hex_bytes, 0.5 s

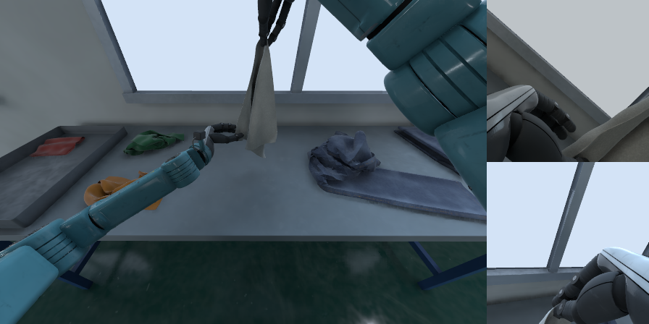R 52 23 482, -16 87 46, 68 -24 69, 0, tips 15 43 125, 22 49 125, 5 48 124. L -25 265 469, 88 9 47, 47 0 -88, 36, tips 15 -22 124, 21 -72 125, 4 -73 125. Base. Head 0 40. Camera 467, 0 64 77, 100 0 0

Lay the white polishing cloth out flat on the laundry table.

800800800800800800FFF8008008008008008008008008007E185C7FB800800800D5680278180180085680180088B802800800800800800
